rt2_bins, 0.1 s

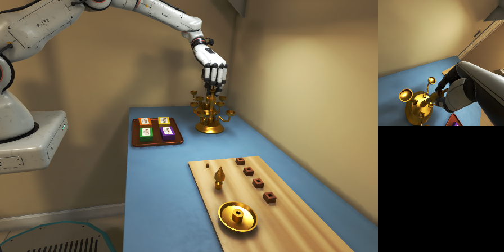R 771 151 175, 1 -6 -100, 38 -92 5, 2, tips 15 48 177, 29 79 178, 9 63 98, -14 59 88, -31 58 80. Base. Camera 393 -678 392, 29 87 -39, 95 -30 5

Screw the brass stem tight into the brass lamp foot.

0 128 128 128 128 128 128 255 129 128 128 128 128 128 128 128 128 128 128 128 128 128 128 128 128 128
